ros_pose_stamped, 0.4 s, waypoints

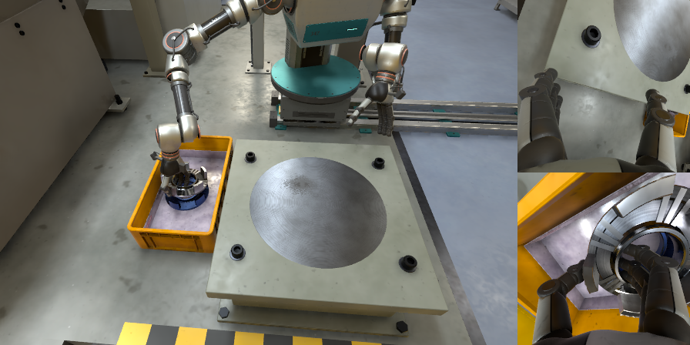R 448 -730 100, 16 -14 -98, -77 60 -21, 39, tips 0 -30 145, 23 34 147, 0 27 147, -23 35 147. L 533 -28 325, 46 -37 -81, -9 -92 37, 126, tips 0 76 145, 23 -74 147, 0 -74 147, -23 -74 147. Base. Camera 1191 -573 931, -66 16 -74, 24 97 -1
right_pose: {position: {x: 0.4480, y: -0.7304, z: 0.1002}, orientation: {x: -0.434, y: 0.895, z: -0.099, w: 0.042}}
right_gripper: {position: 0.0392}
right_thumb: {thumb_x: 0.0000, thumb_y: -0.0299, thumb_z: 0.1446}
right_index: {index_x: 0.0230, index_y: 0.0344, index_z: 0.1467}
right_middle: {middle_x: 0.0000, middle_y: 0.0271, middle_z: 0.1469}
right_ring: {ring_x: -0.0230, ring_y: 0.0347, ring_z: 0.1466}
left_pose: {position: {x: 0.5334, y: -0.0279, z: 0.3249}, orientation: {x: 0.951, y: 0.001, z: 0.239, w: 0.196}}
left_gripper: {position: 0.1261}
left_thumb: {thumb_x: 0.0000, thumb_y: 0.0757, thumb_z: 0.1449}
left_index: {index_x: 0.0230, index_y: -0.0741, index_z: 0.1465}
left_middle: {middle_x: 0.0000, middle_y: -0.0741, middle_z: 0.1465}
left_ring: {ring_x: -0.0230, ring_y: -0.0740, ring_z: 0.1465}
base: {forward: 0.0000, left: 0.0000, turn_left: 0.000}

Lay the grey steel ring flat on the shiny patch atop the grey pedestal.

right_pose: {position: {x: 0.4319, y: -0.7177, z: 0.1446}, orientation: {x: -0.423, y: 0.869, z: -0.234, w: 0.108}}
right_gripper: {position: 0.0244}
right_thumb: {thumb_x: 0.0000, thumb_y: -0.0012, thumb_z: 0.1336}
right_index: {index_x: 0.0230, index_y: 0.0184, index_z: 0.1434}
right_middle: {middle_x: 0.0000, middle_y: 0.0104, middle_z: 0.1423}
right_ring: {ring_x: -0.0230, ring_y: 0.0187, ring_z: 0.1434}
left_pose: {position: {x: 0.5332, y: -0.0275, z: 0.3251}, orientation: {x: 0.951, y: 0.001, z: 0.239, w: 0.196}}
base: {forward: 0.0001, left: 0.0003, turn_left: 0.000}
